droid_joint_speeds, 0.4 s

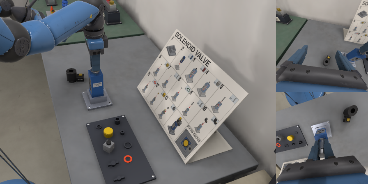R joints -35 34 60 0 -93 44, 531 104 167, 0 0 -100, 14 99 0, 19. L joints 22 -23 121 18 -46 152, 456 310 218, 81 8 -58, 4 -100 -8, 94. Torso joints 845. Base. Camera 284 -674 709, 38 68 -63, 90 -44 7

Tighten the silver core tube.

[0.00, 0.00, -0.01, 0.00, 0.00, 2.10, 1.00, 0.00, 0.00, 0.00, 0.00, 0.00, 0.00, 0.00, 0.000, 0.000, 0.000, 0.000]
